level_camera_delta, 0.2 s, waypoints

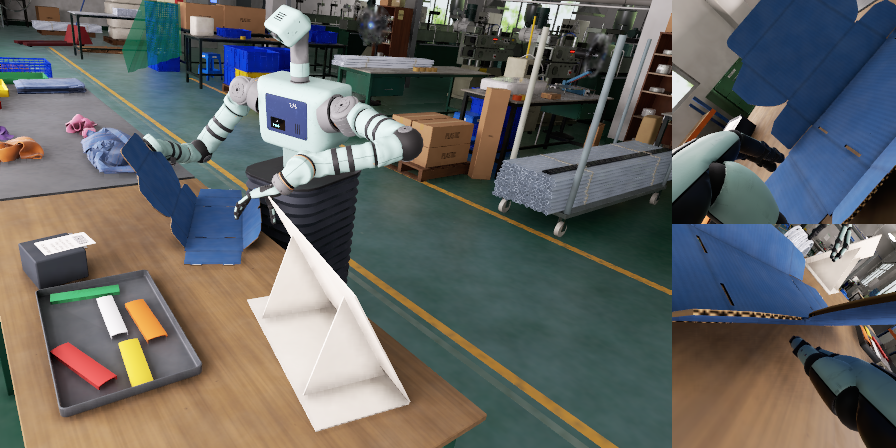R -513 665 1527, 2 100 -4, 55 -5 -83, 25, tips 47 87 62, 22 121 81, 4 129 85. L -170 561 1260, -14 99 -1, 99 14 10, 81, tips 13 11 103, 18 -89 104, 4 -90 106. Base. Camera 1462, 4 40 91, 100 -10 0

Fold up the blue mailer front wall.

R490504525495507496499t500500500i500500500m500500500 L500500500500500500499t500500500i500500500m500500500 B500500500
